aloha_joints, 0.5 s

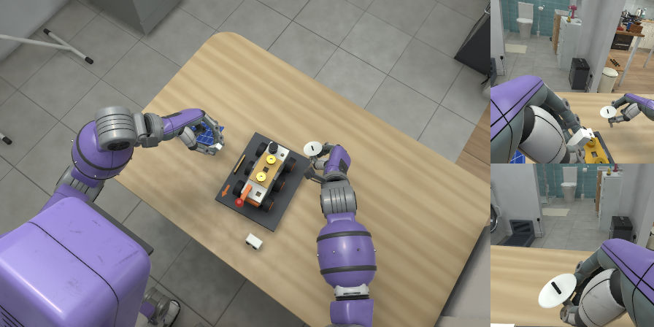R joints 92 37 -72 78 57 -40 65, 682 -96 112, 12 55 -82, 99 -15 4, 5, tips 15 38 123, 23 58 124, 6 57 125, -10 43 55. L joints 64 27 -10 127 51 -95 63, 501 92 276, 7 -67 -74, -100 -10 -1, 7, tips 15 -35 123, 24 -57 125, 6 -57 125, -10 -42 56. Torso joints 430. Base. Camera 271 -150 1058, 28 19 -94, 58 -82 0
[1.110, 0.470, -0.170, 2.217, 0.897, -1.664, 1.107, 0.08, 0.015, -0.035, 0.123, 0.024, -0.057, 0.125, 0.006, -0.057, 0.125, -0.010, -0.042, 0.056, 1.603, 0.644, -1.249, 1.367, 0.994, -0.696, 1.129, 0.05, 0.015, 0.038, 0.123, 0.023, 0.058, 0.124, 0.006, 0.057, 0.125, -0.010, 0.043, 0.055, 0.430, 0.000, 0.000, 0.000]

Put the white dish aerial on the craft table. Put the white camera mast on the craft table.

[1.148, 0.831, -0.157, 2.164, 1.071, -1.712, 0.909, 0.00, 0.017, -0.047, 0.119, 0.023, -0.051, 0.123, 0.005, -0.051, 0.122, -0.010, -0.042, 0.056, 1.715, 0.523, -1.371, 1.126, 0.982, -0.843, 0.869, 0.00, 0.016, 0.050, 0.119, 0.022, 0.053, 0.123, 0.006, 0.052, 0.122, -0.010, 0.042, 0.056, 0.431, 0.000, 0.000, 0.000]
